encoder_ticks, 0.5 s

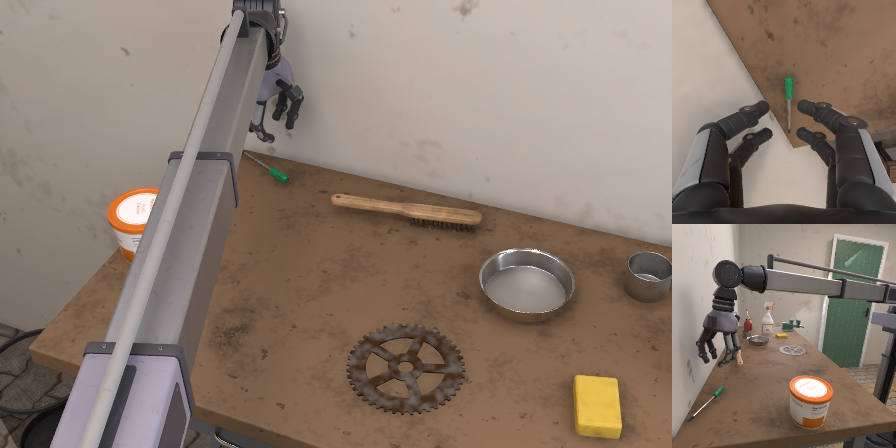R joints -19 306 318 0 -81 -138, 1130 369 126, 14 5 -99, -91 40 -11, 30, tips 18 -23 146, 18 23 146, -18 23 146, -18 -23 146. Torso joints 889. Camera -99 -341 1072, 69 33 -64, 40 -91 -4
1834,306,318,2049,1121,480,30,18,-23,146,18,23,146,-18,23,146,-18,-23,146,889

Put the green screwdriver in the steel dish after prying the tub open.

1834,306,318,2049,1121,480,32,18,-24,146,18,24,146,-18,24,146,-18,-24,146,864
